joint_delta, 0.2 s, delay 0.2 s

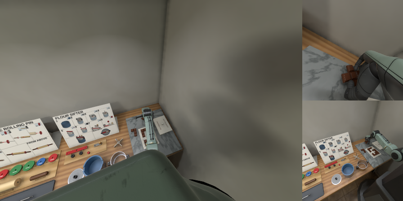R joints -76 19 76 -1 -58 2, 222 622 46, 0 0 -100, 27 96 0, 24, tips 22 26 129, 22 85 130, 8 54 76, -13 51 67. Torso joints 796. Base. Head 67 47. Camera 61 74 916, 26 62 -74, 92 -38 0

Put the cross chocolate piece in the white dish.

R544430626641423265484t500505498i501494498m500500500r500499501 B500500500 E500500
